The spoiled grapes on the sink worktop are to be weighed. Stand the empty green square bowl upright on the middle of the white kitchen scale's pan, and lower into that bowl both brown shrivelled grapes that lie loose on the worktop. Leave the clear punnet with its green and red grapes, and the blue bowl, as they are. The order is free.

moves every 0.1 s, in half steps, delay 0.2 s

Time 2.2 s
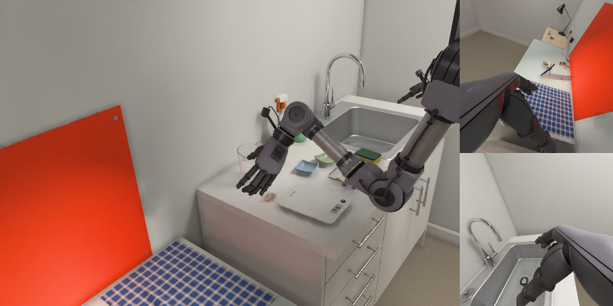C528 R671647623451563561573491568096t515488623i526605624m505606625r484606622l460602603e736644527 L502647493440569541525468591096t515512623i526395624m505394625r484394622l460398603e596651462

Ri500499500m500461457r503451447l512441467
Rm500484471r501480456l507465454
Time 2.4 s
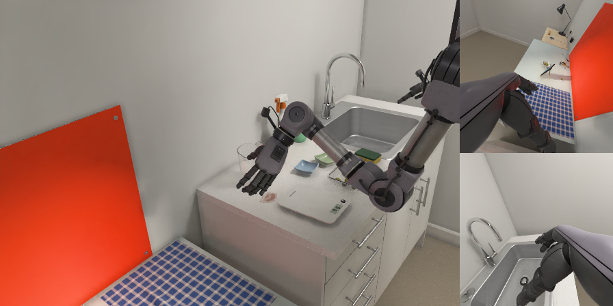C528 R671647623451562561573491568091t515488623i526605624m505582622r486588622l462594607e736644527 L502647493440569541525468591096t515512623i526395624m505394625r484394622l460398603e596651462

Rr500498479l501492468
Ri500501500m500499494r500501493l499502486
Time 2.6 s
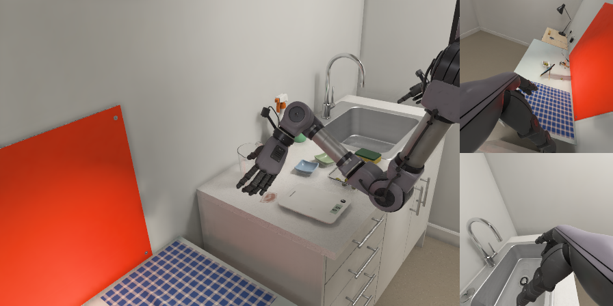C528 R671647623451563561573491568073t515488623i526605625m505547590r489542588l472546596e736644527 L502647493440569541525468591096t515512623i526395624m505394625r484394622l460398603e596651462

Rm500500495l500501494
B502503503
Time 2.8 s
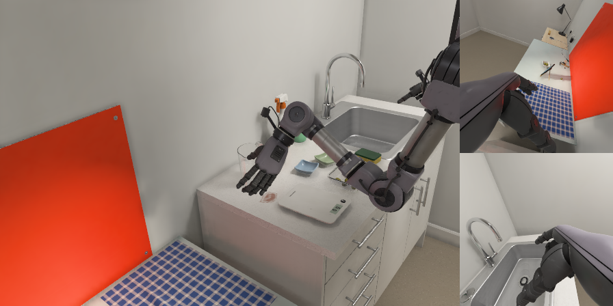C528 R671647623451563561573491568071t515488623i526604625m505543579r489540569l473537566e736644527 L502647493440569541525468591096t515512623i526395624m505394625r484394622l460398603e596651462

B506512510
B511523519
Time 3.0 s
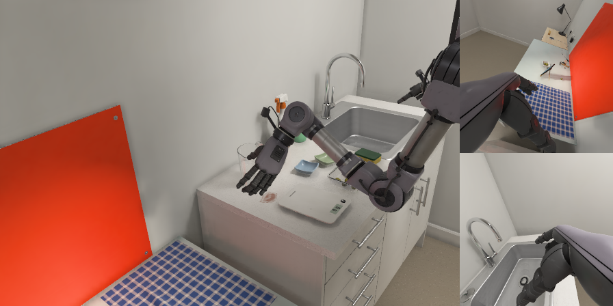C528 R671647623451562561573491568072t515488623i526605624m505543575r489540566l473538561e736644527 L502647493440569541525468591096t515512623i526395624m505394625r484394622l460398603e596651462

B515535529
B519544536
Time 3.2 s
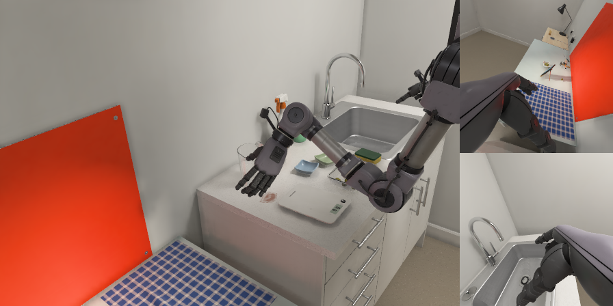C528 R668647623451563560572491569072t515488623i526605625m505543574r489540566l473538560e733644527 L500648491439569540524468592096t515512623i526395624m505394625r484394622l460398603e594651461

B523550542
B524554546
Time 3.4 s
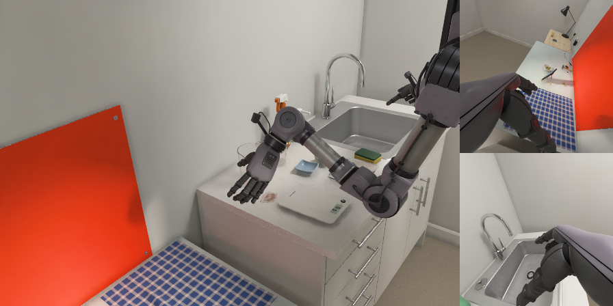C528 R655647619448562558569491572072t515488623i526605625m505543574r489540566l473538560e724644526 L493647481438569537520468593096t515512623i526395624m505394625r484394622l460398603e588651454

B525556547
B525558548
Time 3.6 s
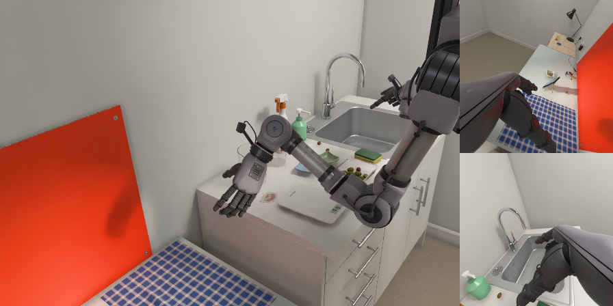C528 R635647613444563555564491576072t515488623i526605625m505543574r489540566l473538560e710644525 L482647465435569533514468594096t515512623i526395624m505394625r484394622l460398603e579651445

B524555546
B521549541
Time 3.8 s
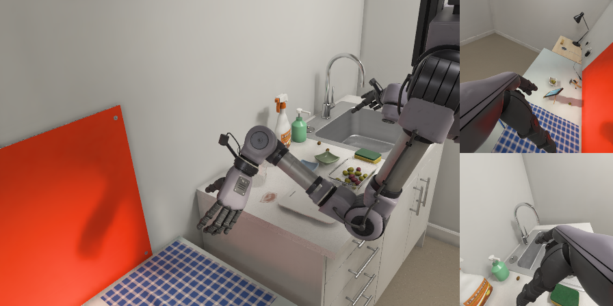C528 R614647606441563551559491580072t515488623i526605625m505543574r489540566l473538560e695644523 L472648446433569529507468594096t515512623i526395624m505394625r484394622l460398603e570651433

B518539533
B514531526
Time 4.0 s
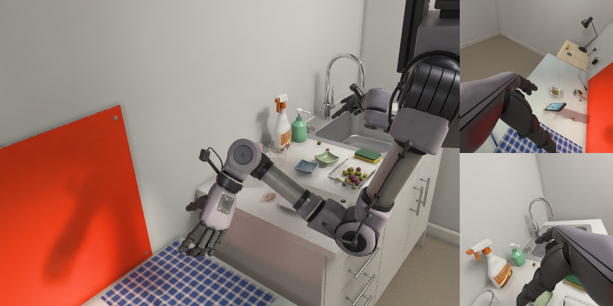C528 R592647596437562546553491584072t515488623i526605625m505543574r489540566l473538560e679644520 L462647427431569524500468595096t515512623i526395624m505394625r484394622l460398603e561651421

B509519516
B504508507
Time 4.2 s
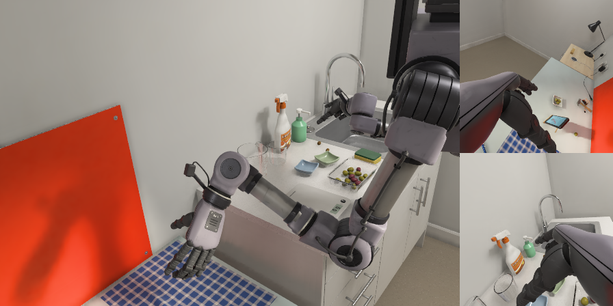C528 R577647588435563543548491587072t515488623i526605625m505543574r489540566l473538560e668644516 L457647412430569520495468594096t515512623i526395624m505394625r484394622l460398603e555651411

hold
hold
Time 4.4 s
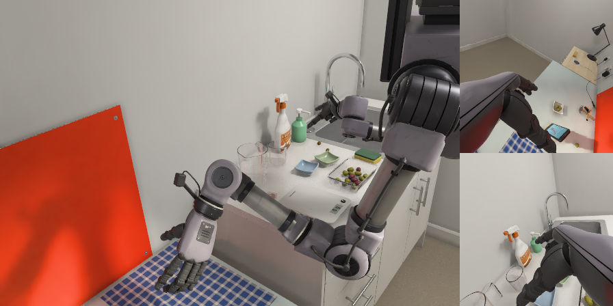C528 R569647583434563541546491588072t515488623i526605625m505543574r489540566l473538560e662644514 L453647404430569518493468594096t515512623i526395624m505394625r484394622l460398603e553651406

hold
hold
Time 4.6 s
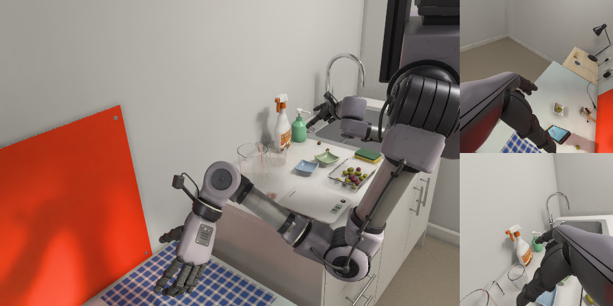C528 R569647583434563541546491588072t515488623i526605625m505543574r489540566l473538560e662644514 L454647404430569518492468594096t515512623i526395624m505394625r484394622l460398603e552651406

hold
R495518507502492490500t500501500i500499500
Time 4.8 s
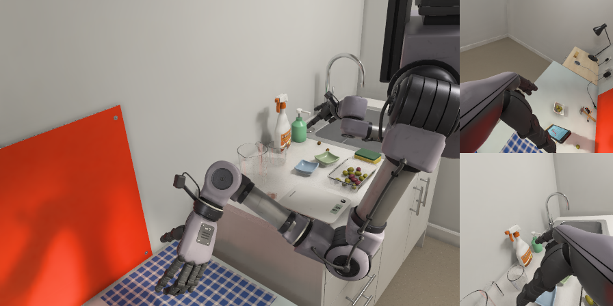C528 R569647583434563541546491588072t515488623i526605625m505543574r489540566l473538560e662644515 L454647404430569518492468594096t515512623i526395624m505394625r484394622l460398603e553651406

R489538512504480478500t500504501i499495501
R487558519507468465500t500507501i499492501
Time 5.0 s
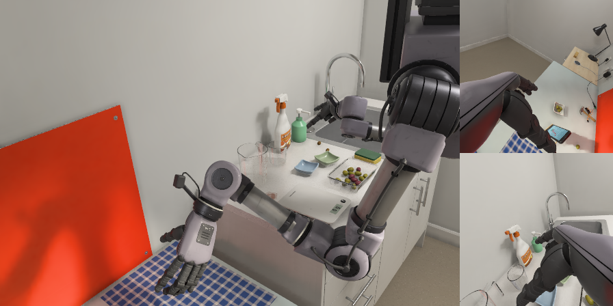C528 R569647583433562541546491588072t515488623i526605625m505543574r489540566l473538560e662644515 L454647404430569518492468594096t515512623i526395624m505394625r484394622l460398603e553651406

R487572525507462459500t500510501i499491501
R492578531507458457500t500511500i499491500
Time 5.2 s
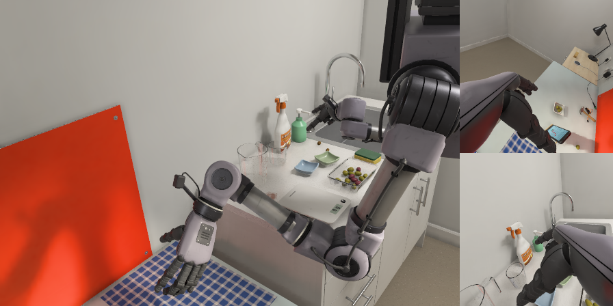C528 R568651585436567537538486591069t515490623i526603625m505543574r489540566l473538560e664643518 L454647404430569518492468594096t515512623i526395624m505394625r484394622l460398603e552651406

R499578535509458452500t500511500i499490500
R510576542509458452500t500510500i499490500
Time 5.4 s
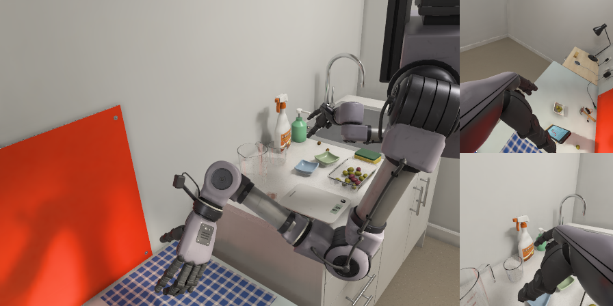C528 R567659587442576531522478595059t515496624i525596626m505543574r489540566l473538560e666640524 L454647404430569518492468594096t515512623i526395624m505394625r484394622l460398603e552651406

R518574545509458455500t500510500i499490500
R529570555510458454500t500511500i499490500
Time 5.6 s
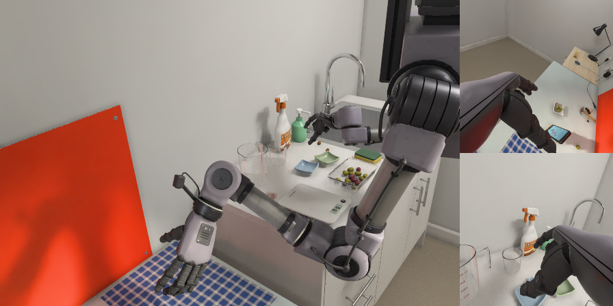C528 R567669591452584525502473596049t515503624i524590626m505543574r489540566l473538560e668637530 L454647404430569518492468594096t515512623i526395624m505394625r484394622l460398603e552651406

R535564559510460454500t500511500i499489500
R542554570510460457500t500509500i500495500
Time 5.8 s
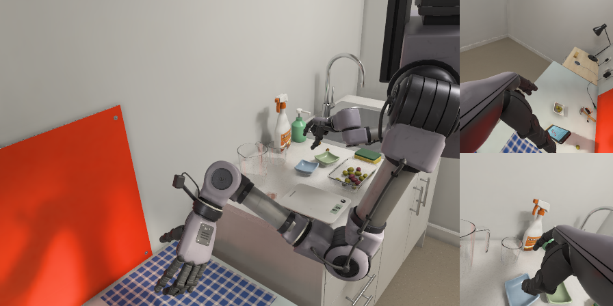C528 R569677595464591521482471594039t515509624i524583626m505543574r489540566l473538560e669633538 L454647404430569518492468594096t515512623i526395624m505394625r484394622l460398603e552651406

R548546577512462458500t500506500i500495500
R552534582511466461500t500501500i500497500
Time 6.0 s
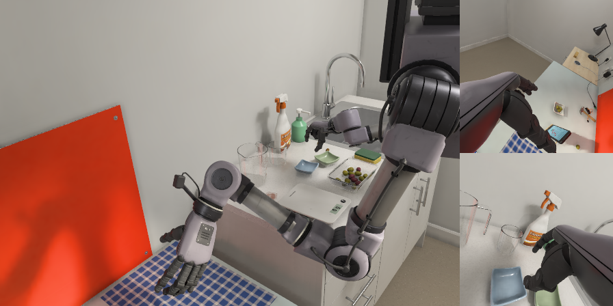C528 R573685602477595520463472588029t515516624i523576626m505543574r489540566l473538560e670629545 L454647404430569518492468594096t515512623i526395624m505394625r484394622l460398603e552651406

R552524582511468464500t500498500
R556510589512468465500t500505499i499493498m500500499r500500499l500500499
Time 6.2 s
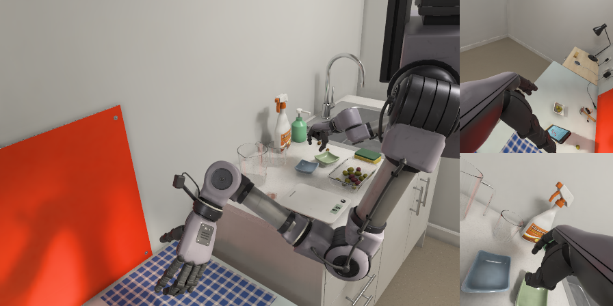C528 R579690611489597522445476580023t515521624i523574626m505543574r489540566l473538560e670623552 L454647404430569518492468594096t515512623i526395624m505394625r484394622l460398603e552651406

R552502587514472470500t500501500i500499500m500500501r500499500l500499500
R544510578513476473500t500501500m500500501r500500501
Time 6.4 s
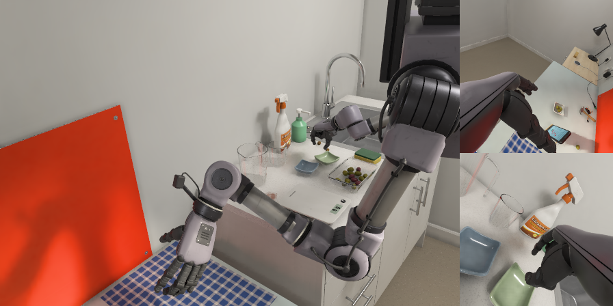C528 R585693620500597525433481572022t515520624i523571626m505543574r489540566l473538560e670618558 L454647404430569518492468594096t515512623i526395624m505394625r484394622l460398603e552651406

R534520561510480478500r500500501
R519526534505488488500i500501500
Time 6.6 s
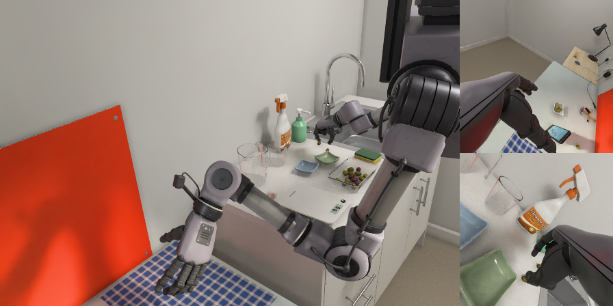C528 R592693630508595531423486563018t515523624i522568625m505543574r489540566l473538559e669613563 L454647404430569518492468594096t515512623i526395624m505394625r484394622l460398603e552651406

R506526513l500501500
R500520500
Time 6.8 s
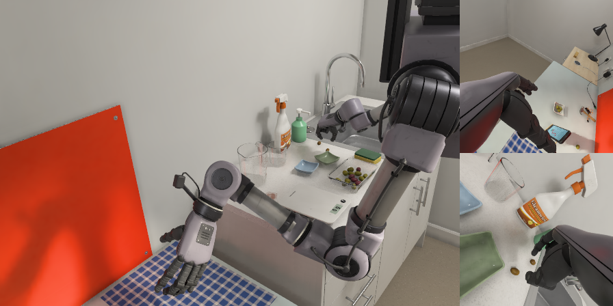C528 R595695636513593534419490557020t515522624i523570626m505543575r489540566l473537560e667614564 L454647404430569518492468594096t515512623i526395624m505394625r484394622l460398603e552651406

hold
hold
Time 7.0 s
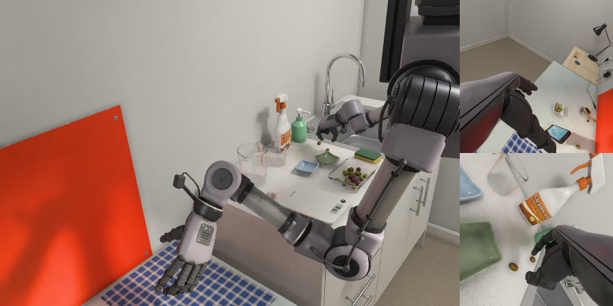C528 R597698639515592536416492554020t515522624i523570626m505543575r489540566l473537560e665618562 L454647404430569518492468594096t515512623i526395624m505394625r484394622l460398603e552651406

hold
hold
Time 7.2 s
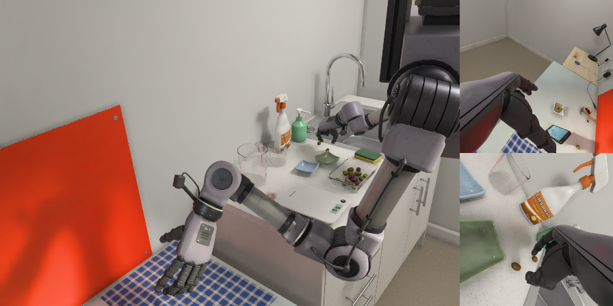C528 R597699639515592536416492554020t515522624i523570626m505543575r489540566l473538560e665619562 L454647404430569518492468594096t515512623i526395624m505394625r484394622l460398603e552651406

hold
hold
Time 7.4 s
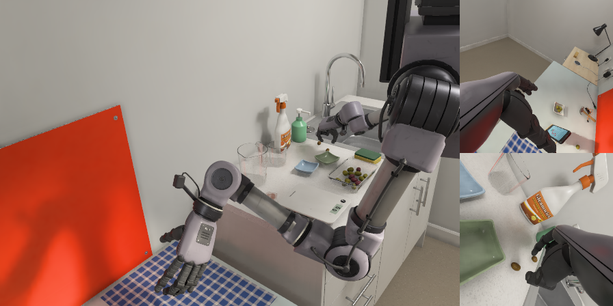C528 R597699639515592536416492554020t515522624i523570626m505543575r489540566l473538560e665619562 L454647404430569518492468594096t515512623i526395624m505394625r484394622l460398603e552651406

hold
R501500502
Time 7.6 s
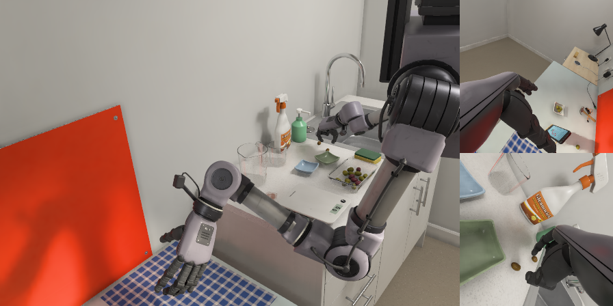C528 R597699639515592536416492554020t515522624i523570626m505543575r489540566l473538560e665619562 L454647404430569518492468594096t515512623i526395624m505394625r484394622l460398603e552651406

hold
hold
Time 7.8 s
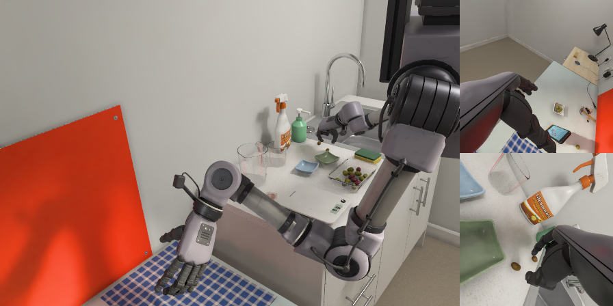C528 R597699639515592536417492554020t515522624i523570626m505543575r489540566l473538560e665619562 L454647404430569518492468594096t515512623i526395624m505394625r484394622l460398603e552651406

hold
R500518497
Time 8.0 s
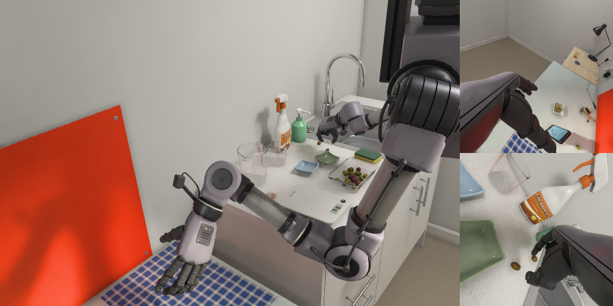C528 R597699639515592536417492554020t515522624i523570626m505543575r489540566l473538560e665619562 L454647404430569518492468594096t515512623i526395624m505394625r484394622l460398603e552651406

R502534496
R499542493
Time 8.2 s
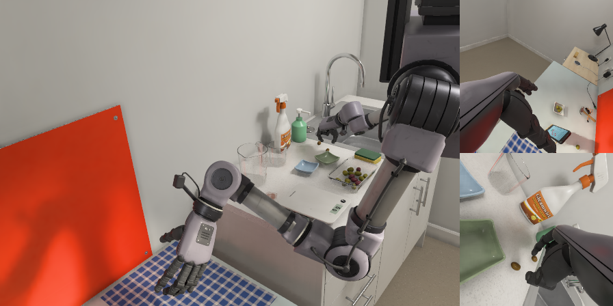C528 R597699639515592536417492554020t515522624i523570626m505543575r489540566l473538560e665619562 L454647404430569518492468594096t515512623i526395624m505394625r484394622l460398603e552651406

R500538497
R499530498
